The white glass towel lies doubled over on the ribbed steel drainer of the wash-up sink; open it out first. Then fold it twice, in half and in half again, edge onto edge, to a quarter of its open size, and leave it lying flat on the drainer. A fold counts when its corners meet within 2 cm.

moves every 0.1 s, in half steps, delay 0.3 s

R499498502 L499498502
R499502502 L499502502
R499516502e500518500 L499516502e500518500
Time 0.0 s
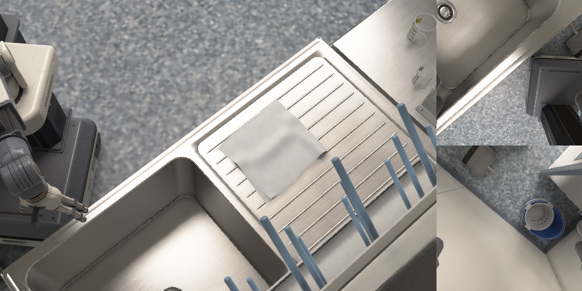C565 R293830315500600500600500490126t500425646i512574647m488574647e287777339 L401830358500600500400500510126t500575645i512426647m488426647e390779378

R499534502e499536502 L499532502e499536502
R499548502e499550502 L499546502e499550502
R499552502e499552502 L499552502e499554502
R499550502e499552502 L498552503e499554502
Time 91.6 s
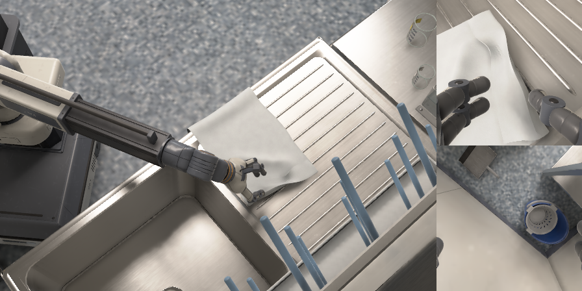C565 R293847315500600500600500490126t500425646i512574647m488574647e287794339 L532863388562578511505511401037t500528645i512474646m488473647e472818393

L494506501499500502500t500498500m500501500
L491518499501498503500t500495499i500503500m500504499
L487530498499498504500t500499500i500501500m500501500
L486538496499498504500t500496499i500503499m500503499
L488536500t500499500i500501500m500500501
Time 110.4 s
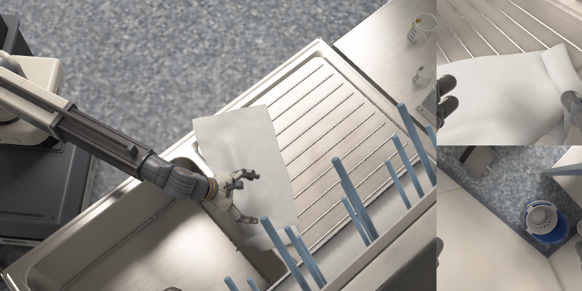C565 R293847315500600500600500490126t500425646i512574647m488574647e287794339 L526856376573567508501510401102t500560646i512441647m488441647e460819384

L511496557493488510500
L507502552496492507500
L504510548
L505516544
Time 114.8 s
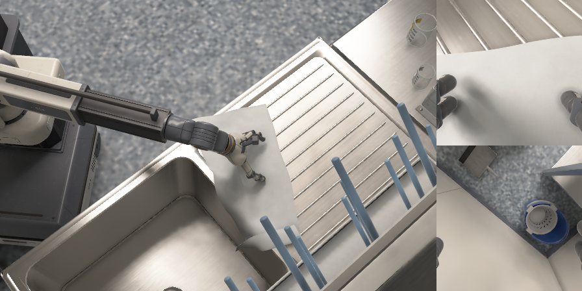C565 R293847315500600500600500490126t500425646i512574647m488574647e287794339 L534875411564577505502505400103t500560646i512441647m488440646e471829417

L503502502499520502500t500500501m500503501
L503502502498522499500
L503502502498522499500
L502502501499520502500t500501500
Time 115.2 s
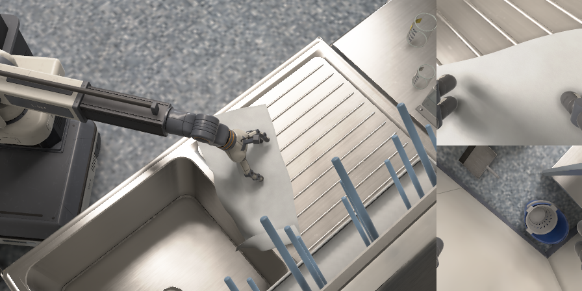C565 R293847315500600500600500490126t500425646i512574647m488574647e287794339 L534875411564576496488506401102t500559645i512441647m488441646e471829421

L502502501499520502500
L502502501500518500500
L502502501498514499500
L502502501499510502500m500502501
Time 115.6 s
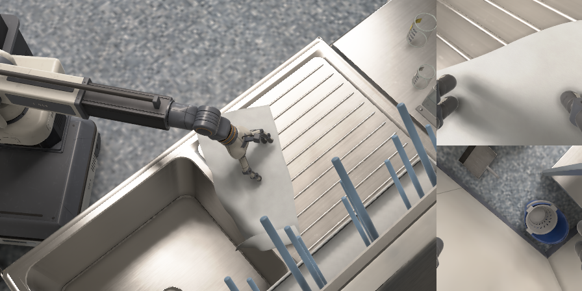C565 R293847315500600500600500490126t500425646i512574647m488574647e287794339 L535875411563576487474505404102t500560646i512441647m488441646e472829426

L499502502499506502500
hold
hold
hold
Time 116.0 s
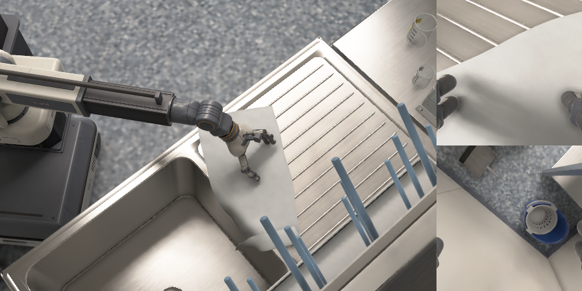C565 R293847315500600500600500490126t500425646i512574647m488574647e287794339 L535875411562576481464506407102t500560645i512441647m488442646e473830429

L500494500t500495500i500505500m500505500
L500482500
L499464502i500505500
L495450504t500497500i500505500m500505500
L490450508499498502500i500505500m500505500
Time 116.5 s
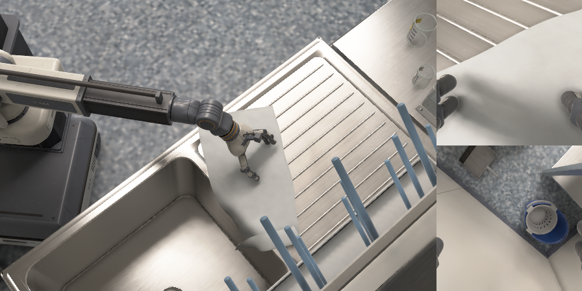C565 R293847315500600500600500490126t500425646i512574647m488574647e287794339 L535875411561576480463506407101t500560645i512442647m488442647e473829429

L484460513501496503500t500498500i500505500m500505500
L475476520501494506500t500497500i500505500m500505500
L469488525500494507500t500496500i500505500m500505500
L468492527500494507500t500496500i500505500m500505500
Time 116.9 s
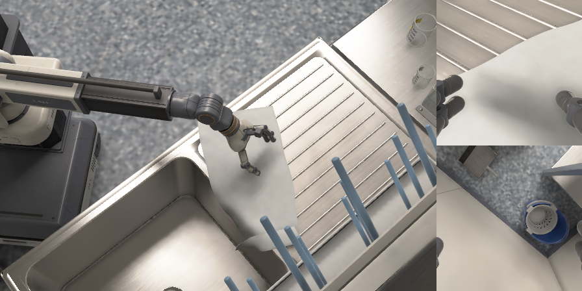C565 R293847315500600500600500490126t500425646i512574647m488574647e287794339 L535867412561577480464505407089t500555645i512448646m488449647e473822430

L467492529500492507500t500496500i500505500m500505500
L465492528500492507500t500496500i500505500m500505500
L465494528500492507500t500496500i500505500m500505500
L466494526500492507500t500496500i500505500m500505500
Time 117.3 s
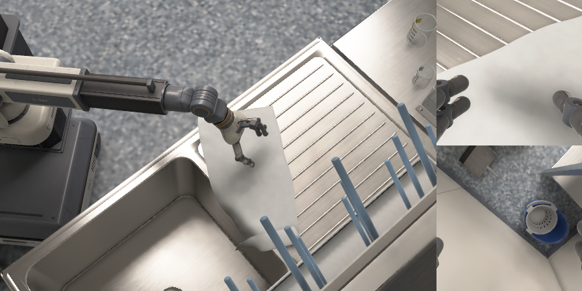C565 R293847315500600500600500490126t500425646i512574647m488574647e287794339 L529864416558579483467504406080t500551645i512454646m488454647e469819432

L466494526500492507500t500496500i500505500m500505500
L468494527500492507500t500496500i500505500m500505500
L468494527500492507500t500495500i500505500m500505500
L467494529500494507500t500495500i500505500m500505500
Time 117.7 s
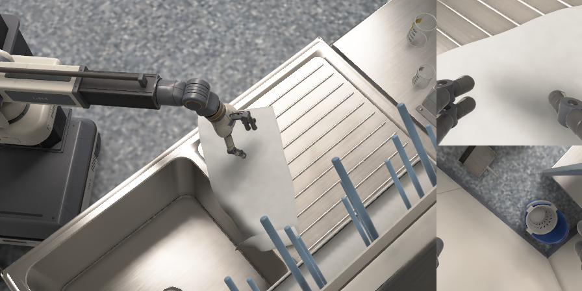C565 R293847315500600500600500490126t500425646i512574647m488574647e287794339 L523863422555582486473502404071t500547645i512459646m488459647e464817435

L465494528500494507500t500495500i500505500m500505500
L465494528500492507500t500495500i500505500m500505500
L466492526500492507500t500495500i500505500m500505500
L468492527500492507500t500495500i500505500m500505500
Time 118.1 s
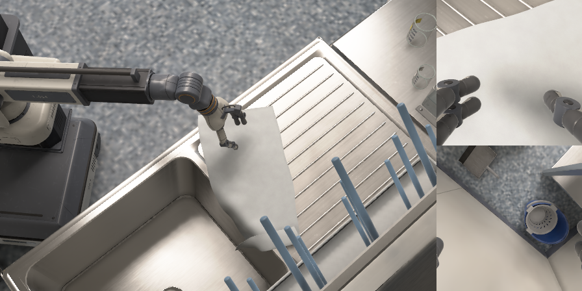C565 R293847315500600500600500490126t500425646i512574647m488574647e287794339 L517863427552585489477501403061t500542645i512464646m488464647e460815439

L468494527500492507500t500495500i500505500m500505500
L467496529502492508500t500495500i500505500m500505500
L468494527502492508500t500495500i500505500m500505500
L470496524500494507500t500495500i500505500m500505500
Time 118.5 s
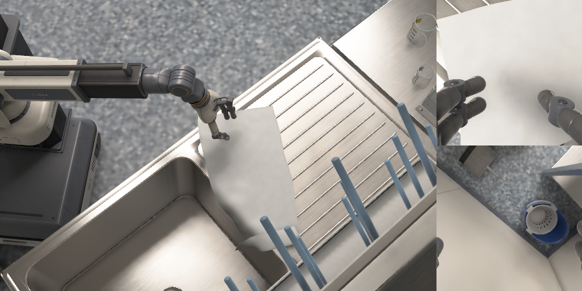C565 R293847315500600500600500490126t500425646i512574647m488574647e287794339 L509862433548587492483500401049t500536645i512470647m488470647e456813442

L472500520499494504500t500495500i500505500m500505500
L481506514501496503500t500495500i500505500m500505500
L490512508501498503500t500495500i500505500m500505500
L495518504t500495500i500505500m500505500
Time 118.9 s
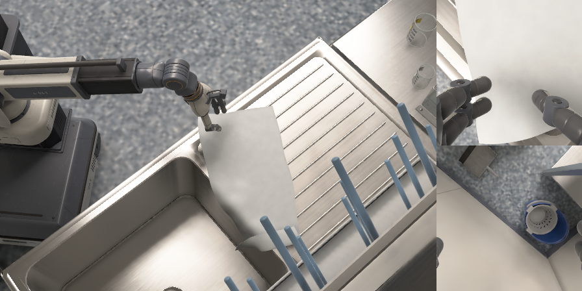C565 R293847315500600500600500490126t500425646i512574647m488574647e287794339 L503861438544590495488500401038t500530645i512476646m488476647e452812445

L498520503t500495500i500505500m500505500
L499520502t500495500i500505500m500505500
L499518502t500495500i500505500m500505500
L497512501t500495500i500505500m500505500
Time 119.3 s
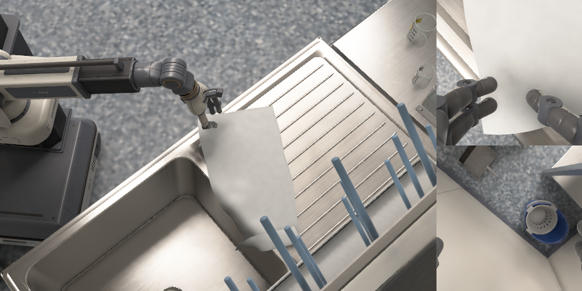C565 R293847315500600500600500490126t500425646i512574647m488574647e287794339 L501864440542591496490500400028t500525645i512480646m488481647e450814446

L497506501t500495500i500505500m500505500
Lt500495500i500505500m500505500
Lt500495500i500505500m500506500
Lt500495500i500505500m500506500
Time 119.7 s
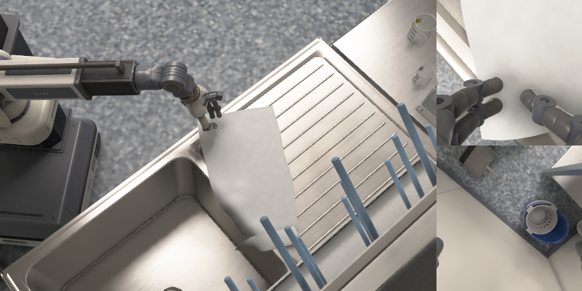C565 R293847315500600500600500490126t500425646i512574647m488574647e287794339 L500868440542591496490500400015t500519645i512487647m488487647e450817446

L499498502t500495500i500505500
Lt500495500i500504500
Lt500495500
Lt500497500i500501500
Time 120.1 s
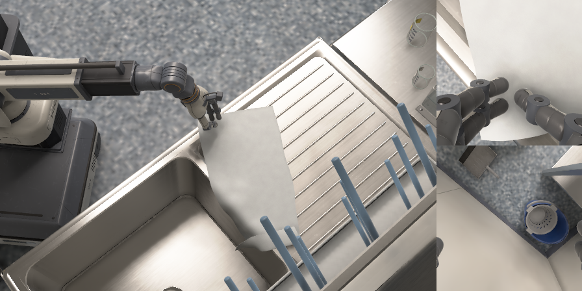C565 R293847315500600500600500490126t500425646i512574647m488574647e287794339 L500869440542591496490500400003t500513645i512492647m488493647e450818446

L499498502t500497499i500503499m500503499
Lt500494497i500506497m500506497
hold
Lt500498499i500502499m500502499
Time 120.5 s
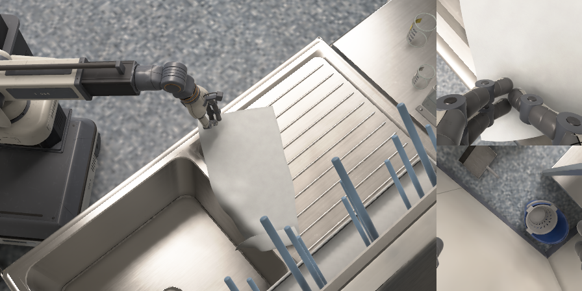C565 R293847315500600500600500490126t500425646i512574647m488574647e287794339 L501869441542591496490500400000t500507645i512496647m488496647e450818446

hold
L497500501
L497506501
L500512500
L501518503
L506516509
L515510517
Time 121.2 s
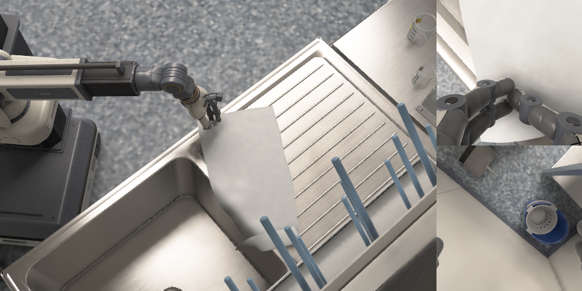C565 R293847315500600500600500490126t500425646i512574647m488574647e287794339 L500870441542591496490500400000t500506645i512497646m488497646e450819446

L525504521t500497498i500503499m500503499
L531502525t500495497i500504498m500504499
L532502528t500495498
L533502531
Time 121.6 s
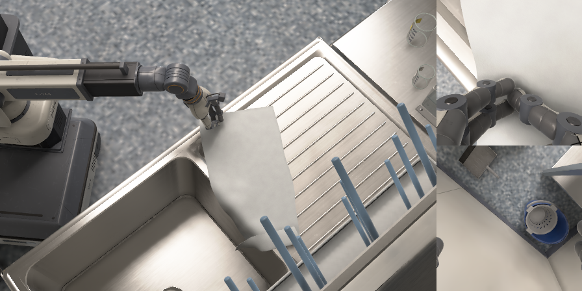C565 R293847315500600500600500490126t500425646i512574647m488574647e287794339 L503873443542591496490500400000t500507645i512497646m488499645e452821448

L533502531
L534502529
L532502528
L532502528
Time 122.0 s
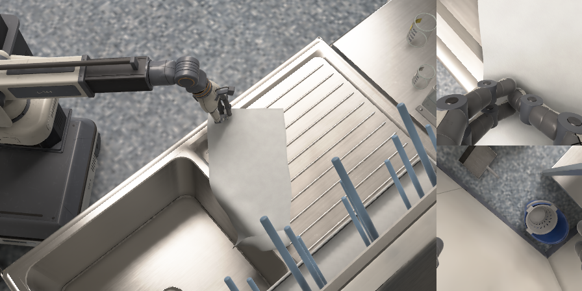C565 R293847315500600500600500490126t500425646i512574647m488574647e287794339 L509873448542591495490499400000t500507645i512498645m488501644e458821452

L533502531
L533502531
L533502531
L532502528
